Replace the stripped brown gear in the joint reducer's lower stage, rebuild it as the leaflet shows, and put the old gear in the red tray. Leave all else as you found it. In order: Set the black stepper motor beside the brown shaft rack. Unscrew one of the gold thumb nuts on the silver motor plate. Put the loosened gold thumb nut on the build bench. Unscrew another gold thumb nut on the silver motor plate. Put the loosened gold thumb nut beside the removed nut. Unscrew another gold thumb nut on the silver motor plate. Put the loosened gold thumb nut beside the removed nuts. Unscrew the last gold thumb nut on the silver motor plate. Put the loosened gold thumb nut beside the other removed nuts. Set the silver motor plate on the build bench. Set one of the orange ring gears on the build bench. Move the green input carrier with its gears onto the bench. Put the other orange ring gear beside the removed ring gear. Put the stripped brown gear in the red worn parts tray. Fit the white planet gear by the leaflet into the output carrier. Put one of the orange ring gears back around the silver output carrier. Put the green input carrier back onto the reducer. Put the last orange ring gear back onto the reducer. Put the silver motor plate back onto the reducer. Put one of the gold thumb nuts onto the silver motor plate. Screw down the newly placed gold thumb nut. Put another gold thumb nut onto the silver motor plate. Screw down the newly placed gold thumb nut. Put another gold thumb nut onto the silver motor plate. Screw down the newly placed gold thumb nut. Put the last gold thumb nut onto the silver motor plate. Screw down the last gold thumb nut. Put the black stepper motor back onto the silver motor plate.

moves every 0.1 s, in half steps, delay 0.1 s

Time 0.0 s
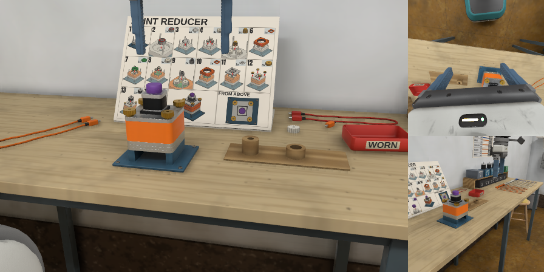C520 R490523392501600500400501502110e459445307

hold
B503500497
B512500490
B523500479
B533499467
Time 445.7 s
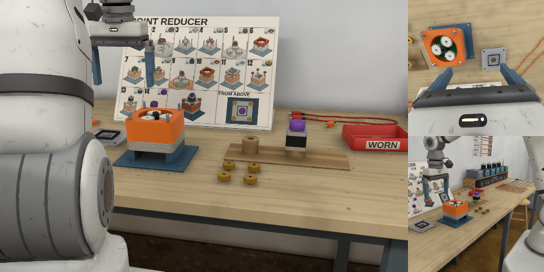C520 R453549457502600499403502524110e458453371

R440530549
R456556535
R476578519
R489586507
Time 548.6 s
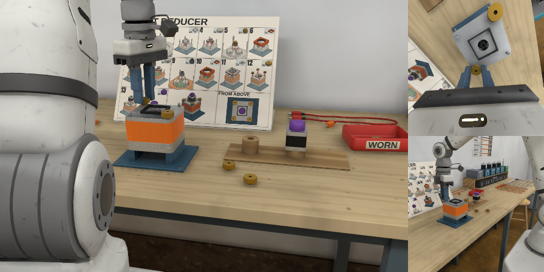C520 R466557451501600500432501427024e462453371

R500502504502610500500
R500502504500610500500
R500502504500610500500
R499502506500610500500
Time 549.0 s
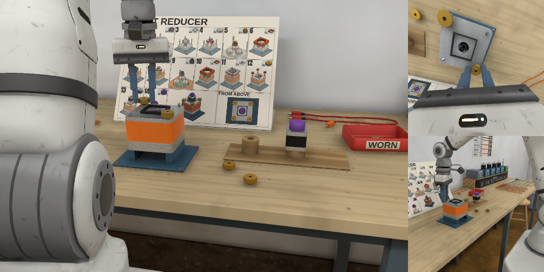C520 R466557451501600499400501495024e462453371

R500502504502610498500
R501502506502610498500
R501502506502610500500
R502502504502612500500
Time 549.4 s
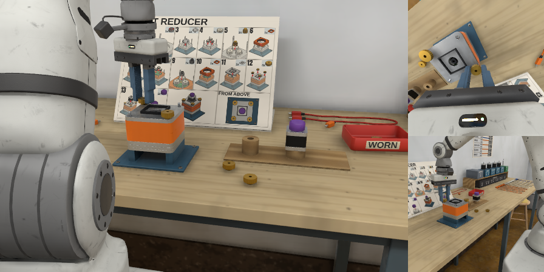C520 R466557452501600498425502566024e462453371

R502502504502612500500
R502502504502610500500
R502502504500610500500
R502502504500610498500
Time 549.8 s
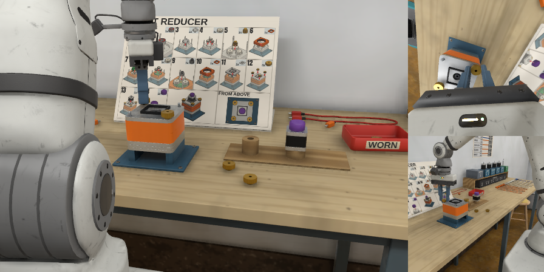C520 R466557452499600499494501600024e462453371

R502502502500610498500
R502502502502610498500
R502502502502608500500
R502502502502600500500
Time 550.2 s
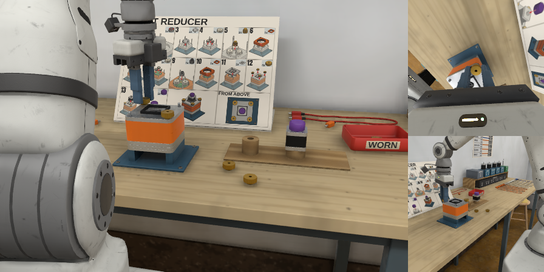C520 R466558452499600499566501575024e462453370

R502502502500584500500
R502502502500552500500
hold
hold
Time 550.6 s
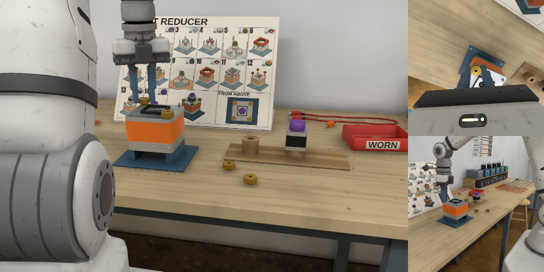C520 R466558452499600500596501527024e462453370

hold
R500500500500500500500
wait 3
R500500500500500500514
R500500500500500500508
hold
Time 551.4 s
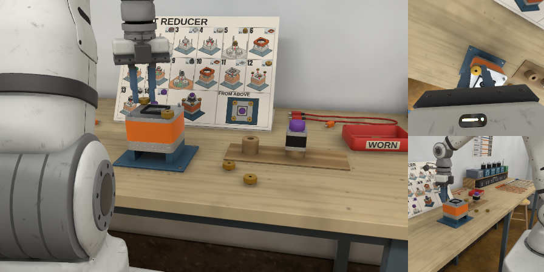C520 R466558452499600500597501525024e462453370

hold
R500500500500486500500
R500500500500456500500
R500500500500426500500
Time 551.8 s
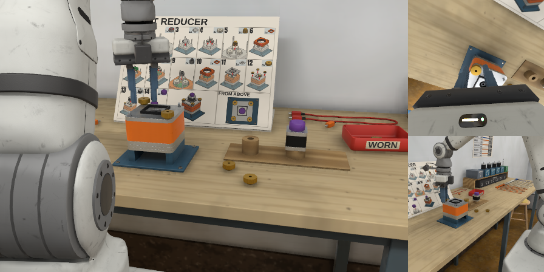C520 R466558452499600500596501528032e462453370

R500500500500406500500
R500500500500396500500
R500500500500390500500
R500500500500390500500
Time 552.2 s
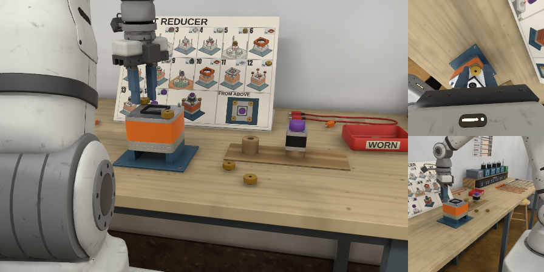C520 R466558452499600499562501578032e462453371

R500500500500390500500
R500498500500390500500
R500498500500390500500
R500500498500390500500
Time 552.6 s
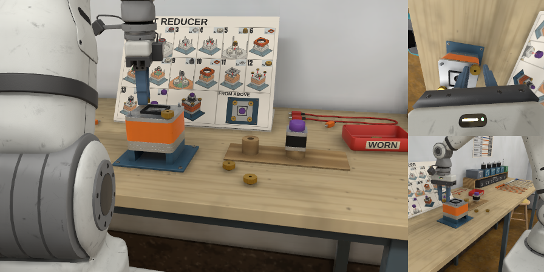C520 R466558452500600499489501599032e462453371

R500500498500390500500
R500498500500390500500
R502498500500390500500
R500500500500390500500
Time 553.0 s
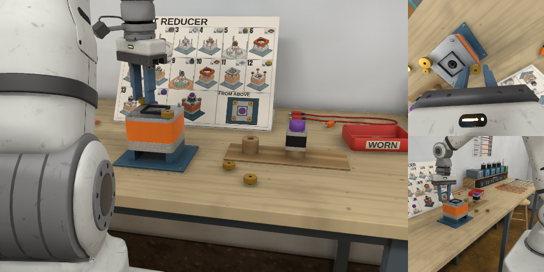C520 R466557452501600499423501563032e462453370

R500500498500390500500
R500500500500390500500
R500500500498390500500
R500500500498390500500
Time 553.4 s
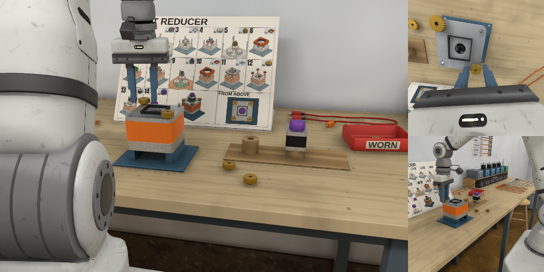C520 R466558452501600500400501491032e462453370

R498500500500390500500
R500500500502390500500
R500498500500390500500
R500498500500390500500
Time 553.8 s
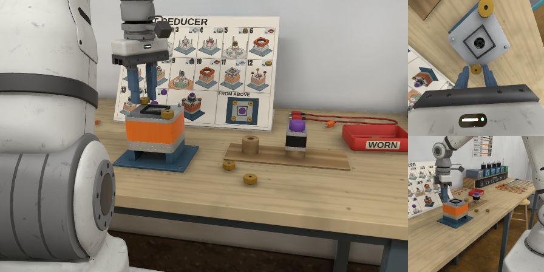C520 R466558452501600501435501424032e462453371

R500500500500390500500
R500500500500390500500
R500500500500390500500
R500500500500390500500
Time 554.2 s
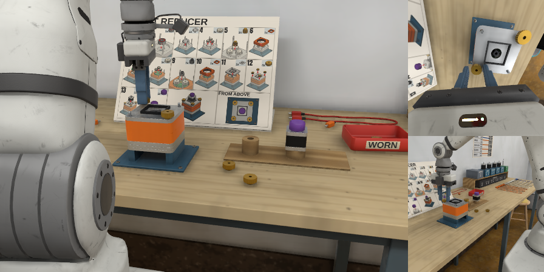C520 R466558452500600501508501400032e462453371

R500500500500390500500
R500498500500394500500
R500500500500404500500
R500500500502426500500
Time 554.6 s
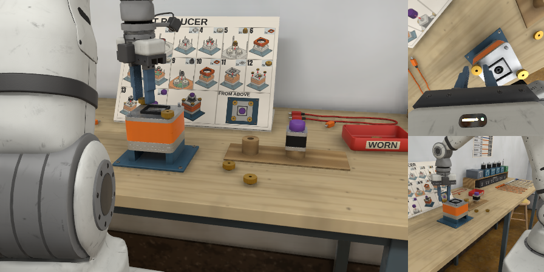C520 R466558452500600501575501434032e462453371

R500500500502460500500
R500498500500486500500
hold
R500500500
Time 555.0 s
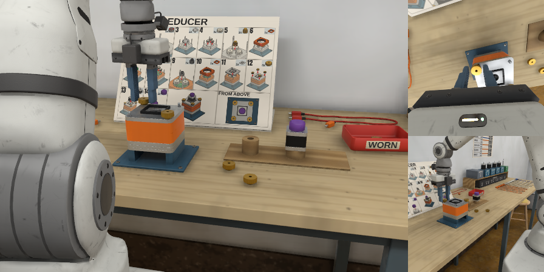C520 R466557452499600501593501463032e462452370

R500500498500500500495
hold
R500500500
R500500500500502500495
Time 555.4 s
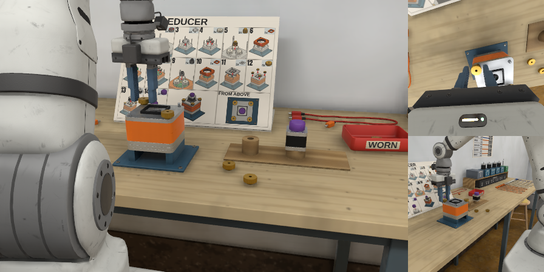C520 R466557452499600501593501463028e462452370

hold
R498500500500500500495
hold
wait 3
R498500500500532500500
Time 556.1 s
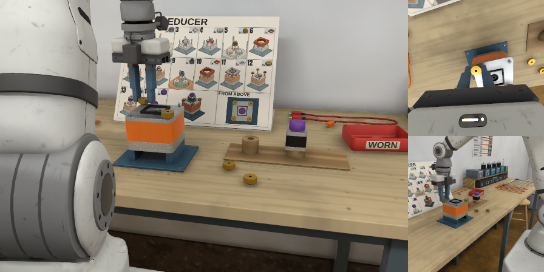C520 R466558452500600501593501463024e462452370

R498500500500566500500
R498500500500592500500
R498500502500604500500
R498500502500610500500
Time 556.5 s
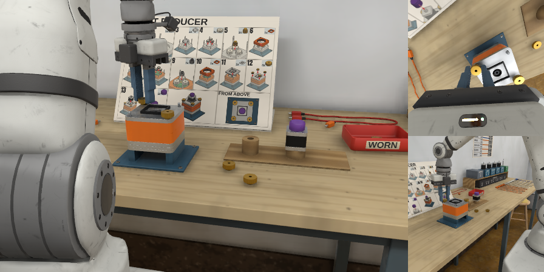C520 R466558452500600501573501431024e462452370

R498500502500612500500
R498500502500612500500
R498500502500612500500
R498500502500612500500
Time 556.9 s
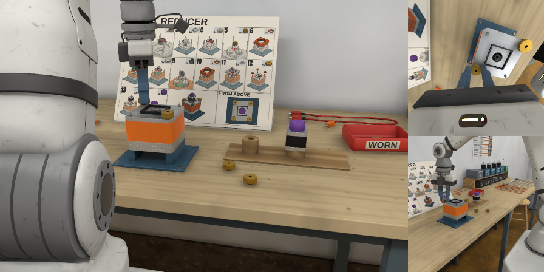C520 R466558451501600501504501400024e462453371

R498500504502612500500
R500500502502610500500
R500500502502610500500
R500500502500612500500
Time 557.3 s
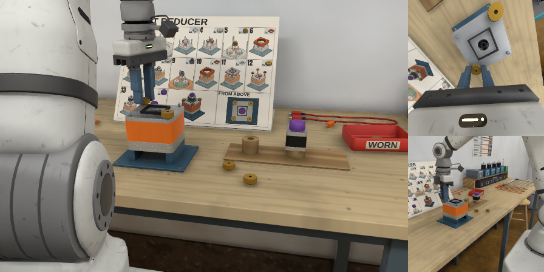C520 R466558451501600500433501426024e462453371

R500500502500612500500
R500500502500612500500
R500500502502612500500
R500500504502612500500
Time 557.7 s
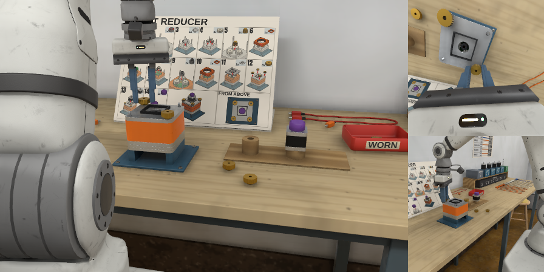C520 R466558452501600499400501495024e462453371

R500500504500612500500
R500500504500612500500
R502500504502612500500
R502500504502612500500
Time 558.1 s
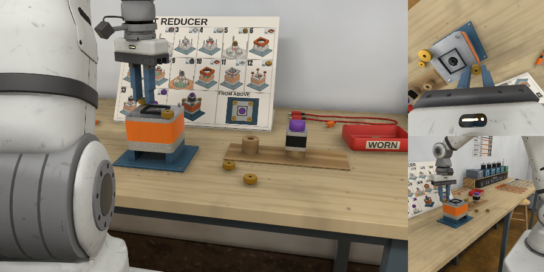C520 R466558452500600498425502566024e462453371

R500500504502612500500
R500500502500610500500
R500500502500610500500
R502500502500612500505
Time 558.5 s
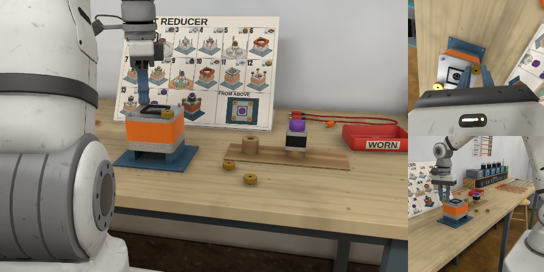C520 R466558452499600498493501600023e462453371

R502500502500612498500
R502500502500612498500
R502500502500610500500
R502500502502600500500
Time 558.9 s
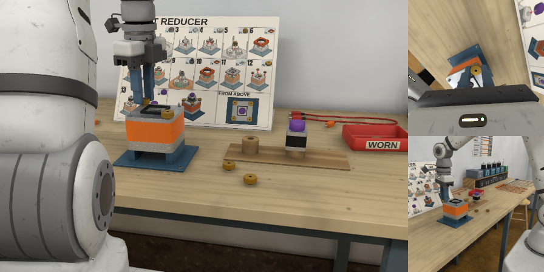C520 R466558452499600499565501576023e462453371

R502500502502586500500
R502500502500554498500
hold
hold
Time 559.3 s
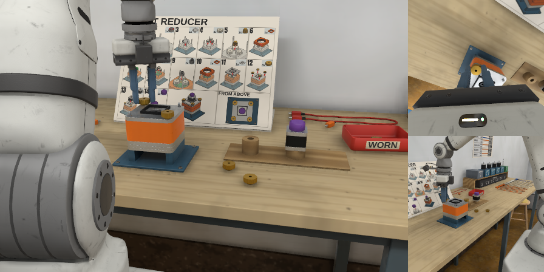C520 R466558452499600500596501528023e462453370

R502500502502500500500
hold
hold
R502500502500500500515
R502500502500500500509
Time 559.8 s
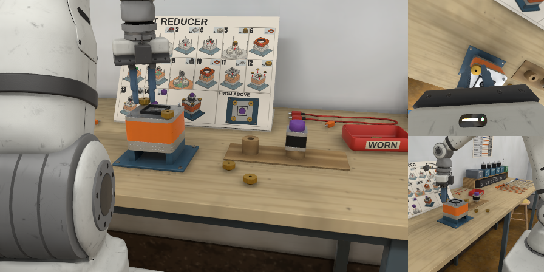C520 R466558452499600500597501526023e462452370

hold
hold
hold
hold
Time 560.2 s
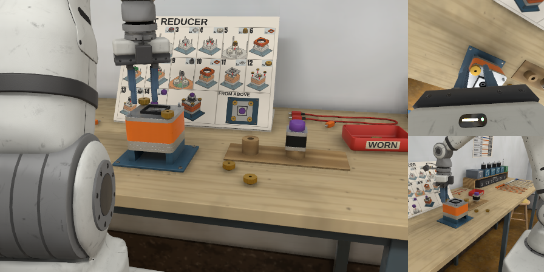C520 R466558452499600500597501526032e462453371

R498500500500494500500
R498500500500468500500
R498500500500436500500
R500500500500410500500
R500500500500398500500
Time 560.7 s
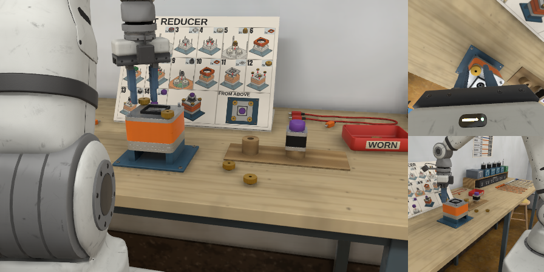C520 R466558452499600500589501546032e462453371

R500500500500392500500
R500498500500390500500
R500498500500390500500
R500498500500390500500
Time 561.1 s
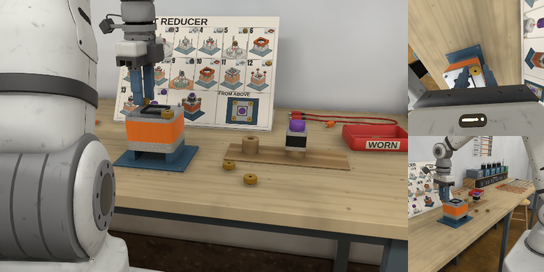C520 R466558452499600499533501594032e462453371

R500500498500390500500
R500500500500390500500
R500500500500390500500
R500500500500390500500
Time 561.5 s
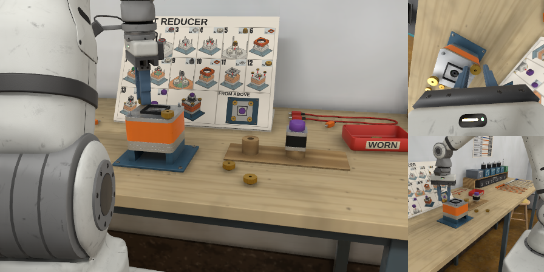C520 R466558452500600499458501591032e462453371

R500498500500390500500
R502498500500390500500
R500500500498390500500
R500500498498390500500
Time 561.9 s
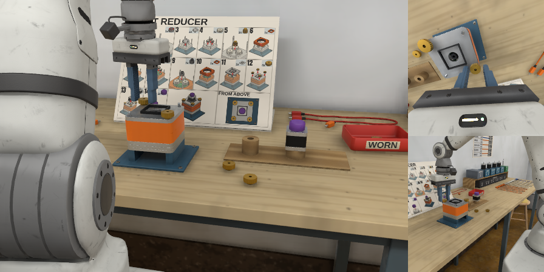C520 R466558452501600499406501535032e462453371

R500500500500390500500
R500498500500390500500
R500500500500390500500
R500500500500390500500
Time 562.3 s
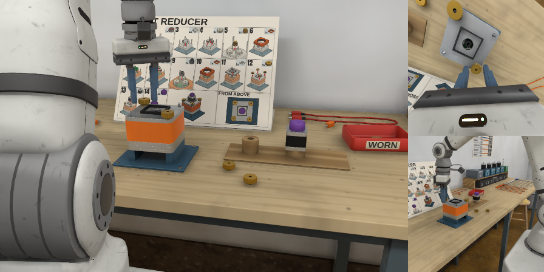C520 R466558452501600500409501459032e462453371

R502500500500390500500
R500498500500390500500
R500500500500390500500
R500500500500390500500
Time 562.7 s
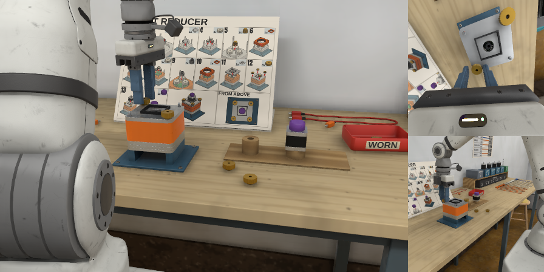C520 R466558452501600501464501407032e462453371

R500500498500390500500
R500498500500390500500
R500498500500390500500
R500498500500392500500
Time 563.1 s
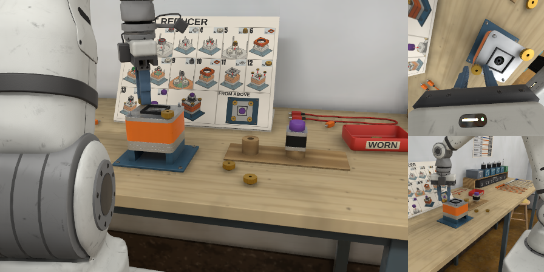C520 R466558452500600501540501408032e462453371

R500500500500400500500
R500500500500416500500
R500500500500448500500
hold
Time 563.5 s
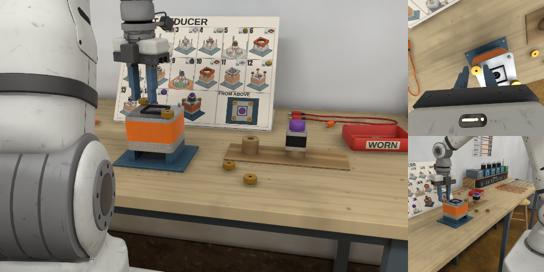C520 R466557452500600501589501455032e462453371

hold
hold
R500500500500500500494
hold
hold
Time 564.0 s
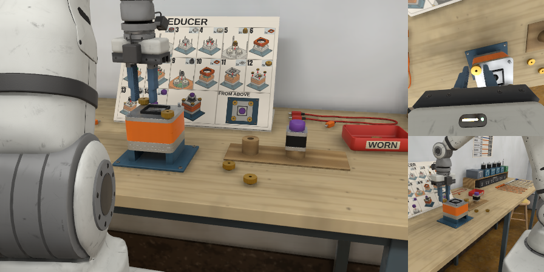C520 R466557452500600501593501463032e462453370

R500498500500500500494
hold
R500498500500500500494
hold
R500498500500502500494
